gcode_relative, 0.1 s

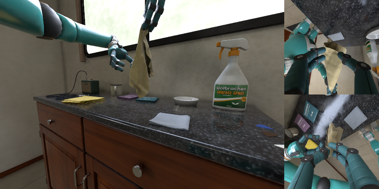R 490 237 1107, 5 32 -94, -60 -75 -29, 0, tips 0 -5 143, 12 0 145, -12 1 146. L 522 355 991, -31 -73 -62, 92 -39 -1, 30, tips 0 24 145, 12 -23 147, -12 -23 146. Head 33 8. Camera 170 50 941, 83 54 -14, 55 -84 0

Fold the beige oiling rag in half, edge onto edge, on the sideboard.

T1 G91 G1 X0.0 Y0.0 Z0.0 A0.2 B-0.5 C1.3 S0.0
T2 G91 G1 X1.5 Y-4.0 Z0.2 A-0.5 B0.1 C-1.4 S30.0
